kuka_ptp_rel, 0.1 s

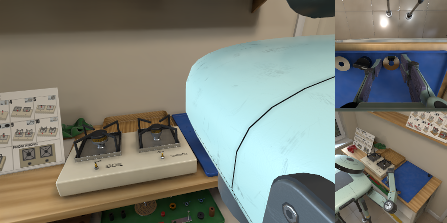R joints 92 100 -67 141 -66 96 -131, 490 -91 22, 0 0 -100, -6 100 0, 47. Torso joints 580. Base. Camera 6 233 443, 91 -13 -39, -15 -99 -4

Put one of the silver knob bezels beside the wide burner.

PTP_REL {A1 -0.01, A2 -0.02, A3 -0.06, A4 -0.02, A5 -0.01, A6 -0.01, A7 -0.01}
GRIP(37.1)
